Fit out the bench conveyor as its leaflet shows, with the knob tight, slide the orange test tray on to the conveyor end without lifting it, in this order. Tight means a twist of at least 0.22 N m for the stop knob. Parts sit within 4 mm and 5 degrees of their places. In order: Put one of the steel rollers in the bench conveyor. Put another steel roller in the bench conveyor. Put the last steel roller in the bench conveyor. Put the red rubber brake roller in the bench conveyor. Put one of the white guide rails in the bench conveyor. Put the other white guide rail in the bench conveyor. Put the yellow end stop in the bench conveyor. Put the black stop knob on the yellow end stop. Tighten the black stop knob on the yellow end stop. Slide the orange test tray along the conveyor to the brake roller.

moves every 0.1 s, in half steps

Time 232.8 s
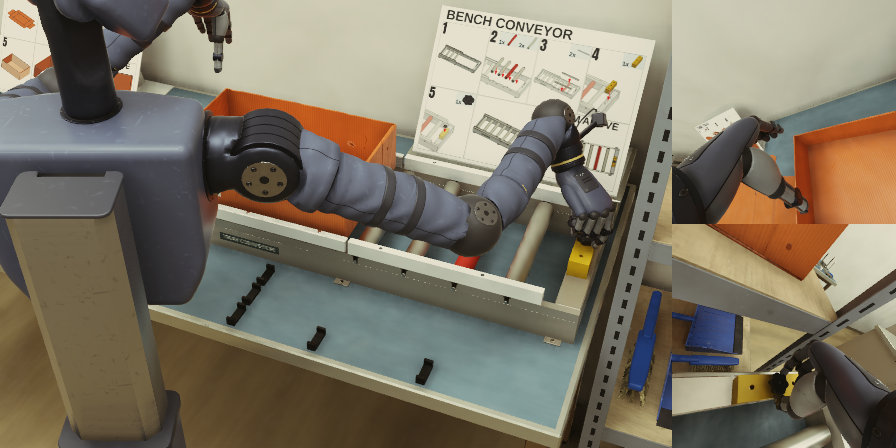C538 R605752559500600500556500417015t509526624i516568625m507545562r490543556l478542551e545710514 L439699638500600500498500400096t515512623i521394624m504394625r487393622l472396602e374693589

R500498500500512500500t513513497
R500498500500512500500
R502498501500512500500
R502498501501512498500
R500498500501510498500
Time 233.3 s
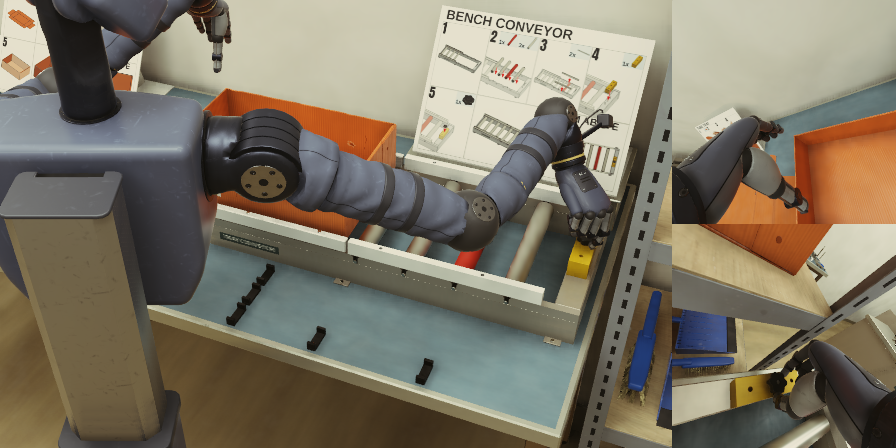C538 R605752559500600500548500412014t511527624i515567625m507545562r490543556l478542551e545710517 L439699638500600500498500400096t515512623i521394624m504394625r487393622l472396602e374693589

R503500500500508500500
R504498501500508500500
R500498500501506498500
R500500500501506498500
R503498500500506500500
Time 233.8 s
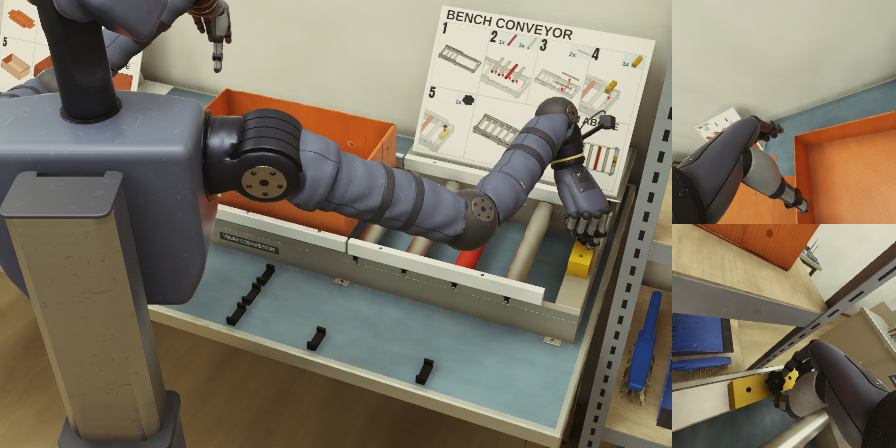C538 R604753559500600500542500409013t513527624i515566625m507545562r490543556l478542551e544710518 L439699638500600500498500400096t515512623i521394624m504394625r487393622l472396602e374693589

R501498498500506500500
R501498498501506498500
R503498500501506498500i501492498
R500498500500506500500
Ri501493498
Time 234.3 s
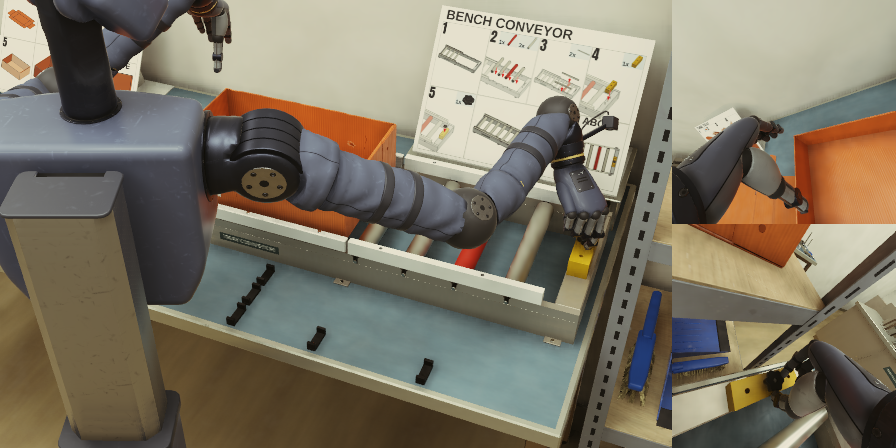C538 R603752559499600500537500407012t515528624i515565624m507545562r490543556l478542551e544710519 L439699638500600500498500400096t515512623i521394624m504394625r487393622l472396602e374693589

R503500500501504498500t507512497
R503498500501506498500
R501498498500506500500
R502498497500506500500
R504498498500506500500t505510497
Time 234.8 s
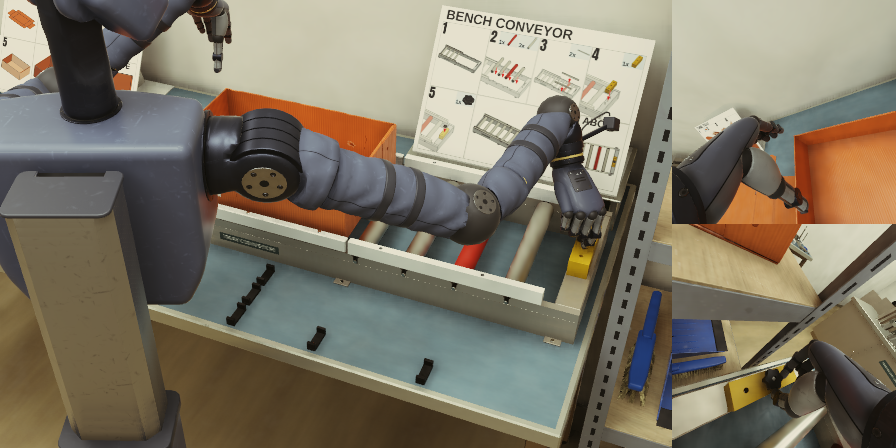C538 R602753559499600500533500405010t516529624i515563624m507545562r490543556l478542551e545708519 L439699638500600500498500400096t515512623i521394624m504394625r487393622l472396602e374693589

R501498498500504500500
R501498498501504498500
R501498498501506498500t504511497i500494499
R501498498500510500500
R503498500500516500500i501494499
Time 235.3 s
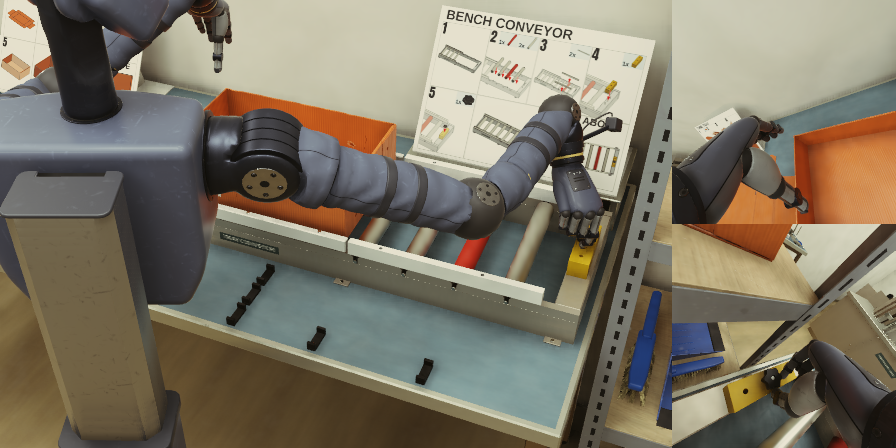C538 R602753559500600500527500404008t517531623i515562624m507545562r490543556l478542551e547705519 L439699638500600500498500400096t515512623i521394624m504394625r487393622l472396602e374693589

R501498498500522500500t504512497i501493498
R501498498500524500500
R501496498500518500500
Rt499509498i501493498
Rt499509498i501493498
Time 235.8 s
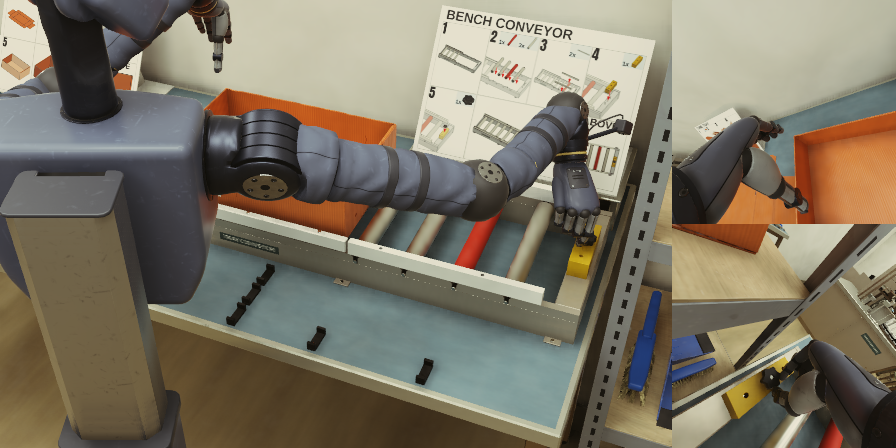C538 R601753559499600500511500401004t516533623i516559624m507545562r490543556l478542551e548700523 L439699638500600500498500400096t515512623i521394624m504394625r487393622l472396602e374693589

R504498495
Rt502508498i501493498
R500500500t502506498i500496499m500500501
Rt502497500i500504501m500500504r500498504l501498503
Rt501488502i499513502m499500506r500496506l501498506
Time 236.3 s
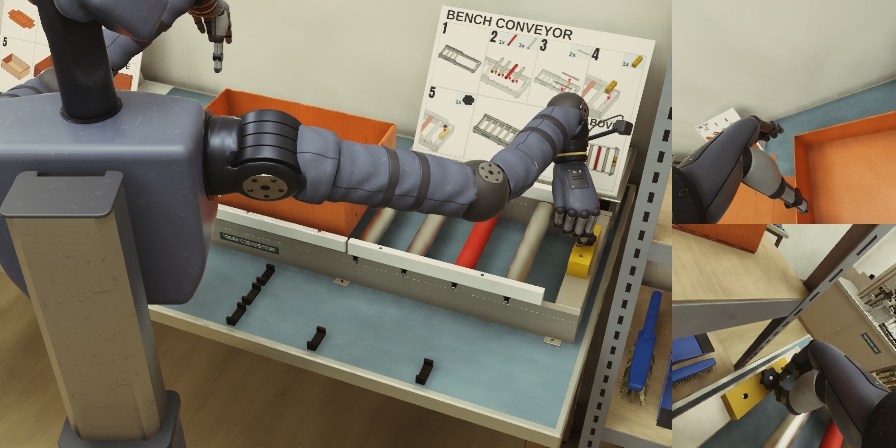C538 R601753559499600500511500401001t514535623i516559624m507545564r490543557l478542552e548700523 L439699638500600500498500400096t515512623i521394624m504394625r487393622l472396602e374693589

Rt501485502i499515502m499499507r500498505l501498507
Rt501486501
Rt501493500m500500502r500500502l500499503
Rt500498500m500500502r500500502
Rm500500502r500500502
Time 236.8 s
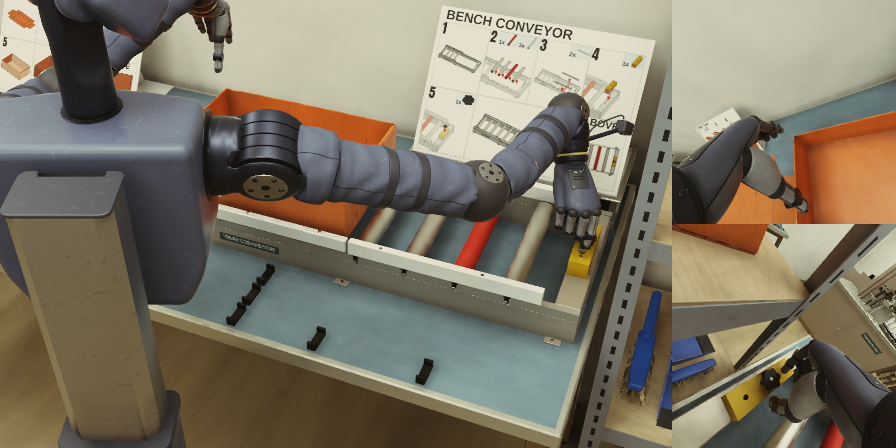C538 R601752559500600500511500401024t515519624i515574626m506544571r490540564l479539559e548700522 L439699638500600500498500400096t515512623i521394624m504394625r487393622l472396602e374693589

Rm500500502r500500502
Rm500500502r500500502
Rm500500502
hold
Rm500500501
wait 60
R499500502500514500500e506478512
R500500500500526500500e505468524
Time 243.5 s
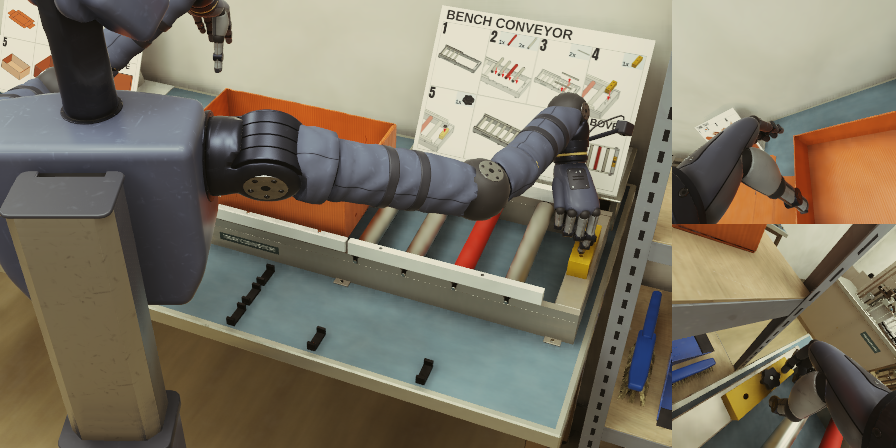C538 R601753559499600500508500400024t515520624i515574626m506543574r490540566l479539559e549698524 L439699638500600500498500400096t515512623i521394624m504394625r487393622l472396602e374693589

R501496498500530500500e501474528
R498498499500532500500e498484533
R500500500500536500500e493486540
R500500500500538500500
R500498500500532500500
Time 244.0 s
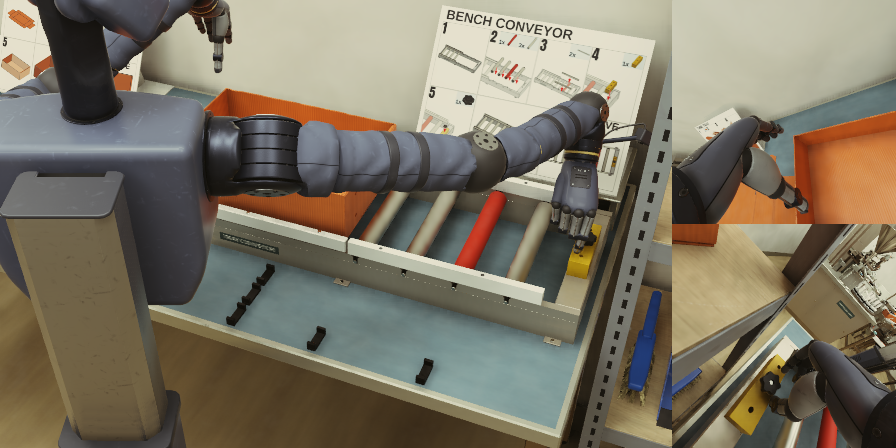C538 R601752559499600500475500403024t515520624i515574626m506543574r490540566l479539559e547693534 L439699638500600500498500400096t515512623i521394624m504394625r487393622l472396602e374693589

R497498500500516500500
hold
hold
R501500498
hold
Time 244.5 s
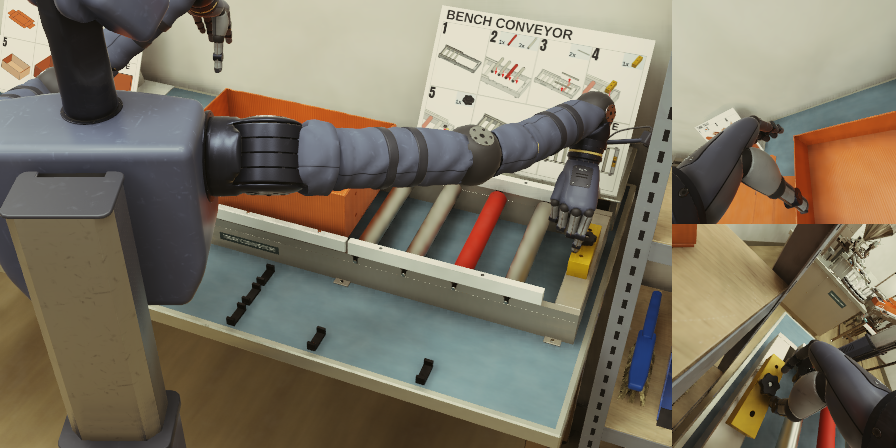C538 R601752559499600500468500405024t515520624i515574626m506543574r490540566l479539559e546693537 L439699638500600500498500400096t515512623i521394624m504394625r487393622l472396602e374693589

hold
Ri500494500
hold
Ri500494500
Ri500493500
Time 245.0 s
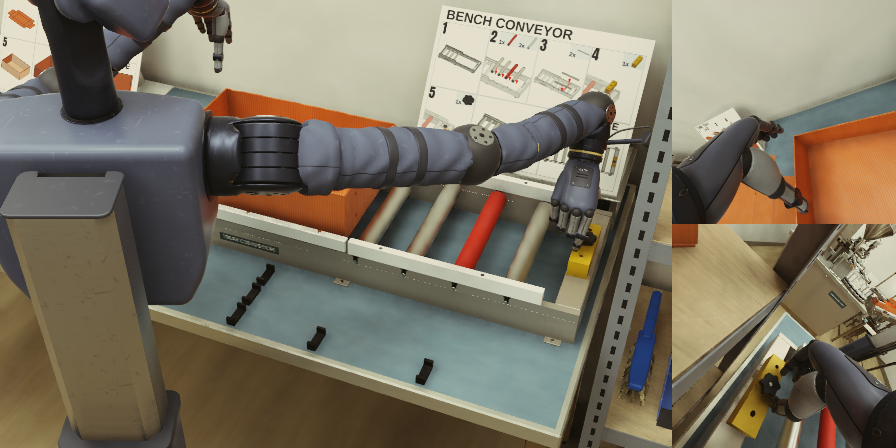C538 R601752559499600500468500405021t514520624i515568626m506543574r490540566l479539559e546693537 L439699638500600500498500400096t515512623i521394624m504394625r487393622l472396602e374693589

Ri500494500
Ri500493500
Ri501493500
Ri501493500
Ri501493500
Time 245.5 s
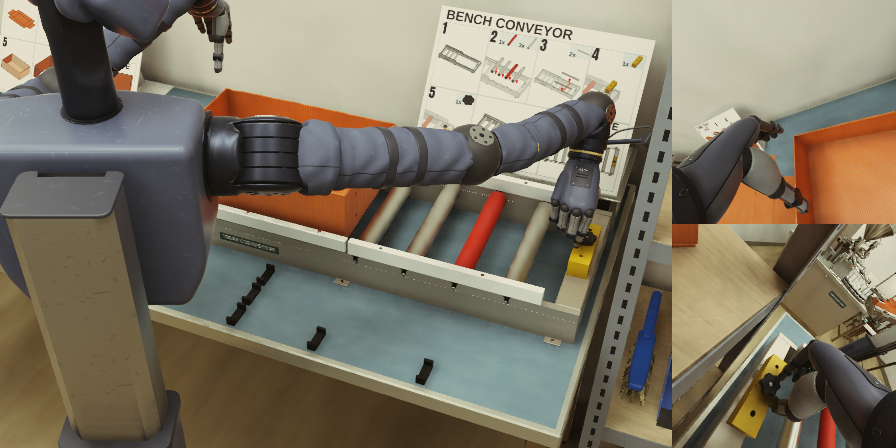C538 R601752559499600500468500405016t514520624i516558626m506544574r490540566l479539559e546693537 L439699638500600500498500400096t515512623i521394624m504394625r487393622l472396602e374693589

Ri501493499
Rt501504500i501496499
Rt501509499i501493497m500500498r500500498l500500499
Rt501508499i501495498m500500497r500500497l501500497
Rt501509499i501493498m500500497
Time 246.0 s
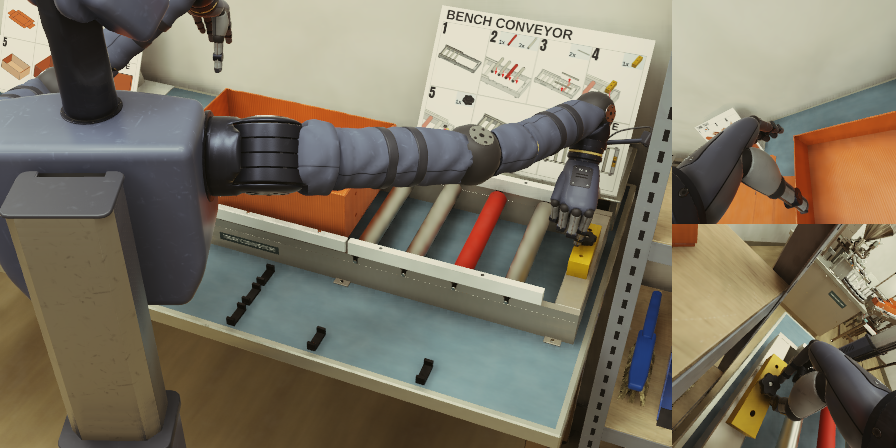C538 R601752559499600500468500405011t514522624i517554626m506544572r490540564l479539558e546693537 L439699638500600500498500400096t515512623i521394624m504394625r487393622l472396602e374693589

Rm500500497r500500497l501500497
Rm500500497r500500497
Rm500500497l500501498
R500500500
Ri501492497m500500498r500501499l500501499
Rt502508499i501491497m500501498r500501498l500501499
Rt502509498m500501497l500501498
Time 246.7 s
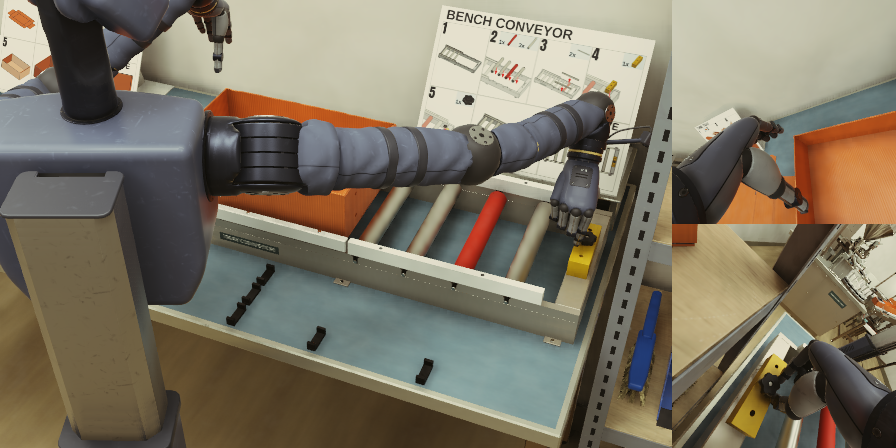C538 R601752559499600500468500405010t514524625i516553626m506544567r490541560l479540554e546693537 L439699638500600500498500400096t515512623i521394624m504394625r487393622l472396602e374693589

Ri502490496r500501498
Rm500500498r499501498l500501498
Rt502509498m500500498
Rt502510498i501488496r500501498
R500498500t502511497i501487495
Rt502512497i502487495r500501499l500500499
Rt503513497i503486495
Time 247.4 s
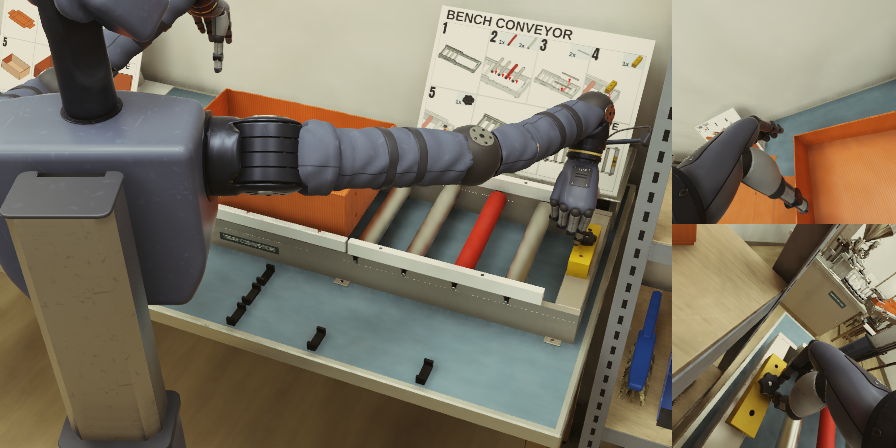C538 R601752559499600500468500405006t513527623i516552625m506545563r490542556l478542551e546693537 L439699638500600500498500400096t515512623i521394624m504394625r487393622l472396602e374693589

Ri503486495
R498500499
R501500498
Rt503509498i500485494
hold
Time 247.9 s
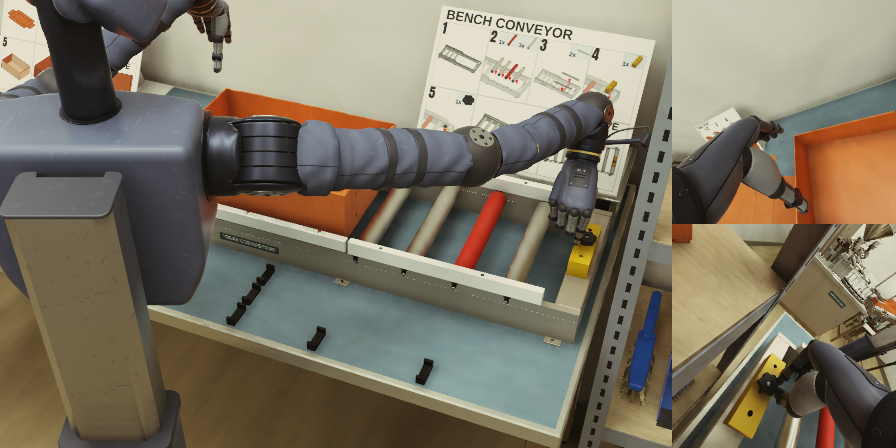C538 R600752559499600500468500405000t512533622i517549625m506545563r490543556l478542551e547693536 L439699638500600500498500400096t515512623i521394624m504394625r487393622l472396602e374693589

Rt504508498
hold
Rt503506499i502491496
Rt503498502i500505502m500498508
Rt502481504i500527504m499502533r500499502l500500501
Rt500464503i503543503m499529555r500499504
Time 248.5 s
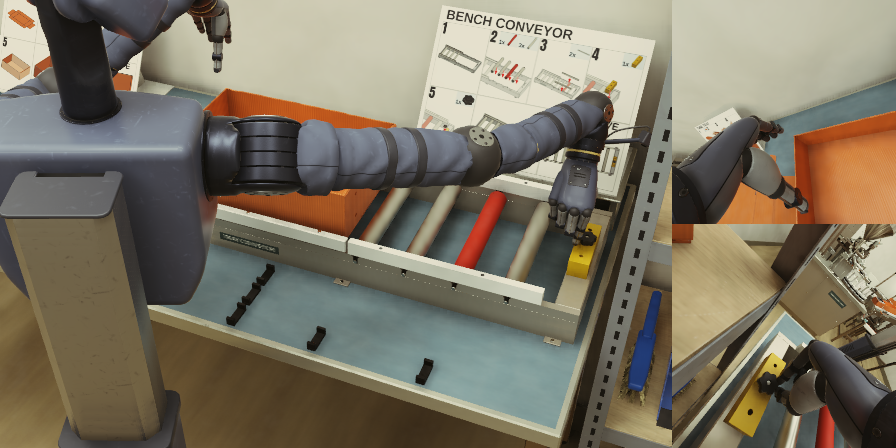C538 R601752559499600500468500405002t512532624i517556627m506541575r490542556l478542551e547693536 L439699638500600500498500400096t515512623i521394624m504394625r487393622l472396602e374693589

Rt503460500i503550497m500554550r500498507l500499504
Rt502472498i506534496m501557528r500499505l501498504
Rt502485497m501535507
Rt501493498i503507498m501516500r500500502l500500502
Rr500500502l500500502
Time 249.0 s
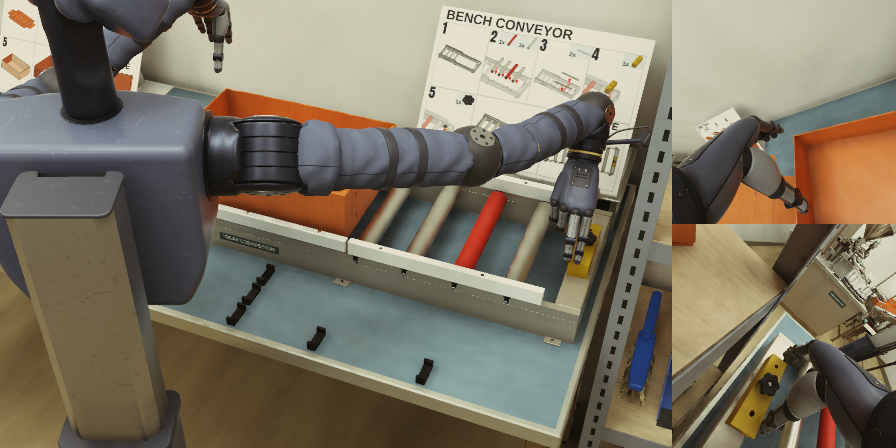C538 R601752559499600500468500405096t515489623i523604625m506604626r490541563l479540556e547693536 L439699638500600500498500400096t515512623i521394624m504394625r487393622l472396602e374693589

Rr500500502
Rr500500502l500500502
Rt500511501i500494501m500494500l501499503e501492498
R500498500500496500500t500517501i500488501m500488500
R501498498500494500500t500515501i500487501m500488500
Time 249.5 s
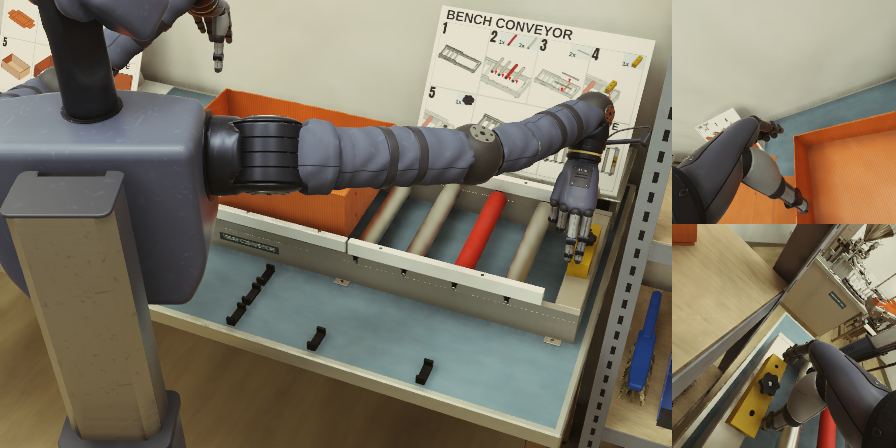C538 R601752559499600500469500405086t515498624i523599626m506600625r490541566l479539559e547692536 L439699638500600500498500400096t515512623i521394624m504394625r487393622l472396602e374693589

R501498498500490500500t500513500i500489500m500488500
R502498501500484500500t500507500i500489500m500488500
R502498501500478500500t500507500i500489500m500488500
R504498501500474500500t500505500i501500500m500499500
R504498501500472500500t499500500i501500500m500499500
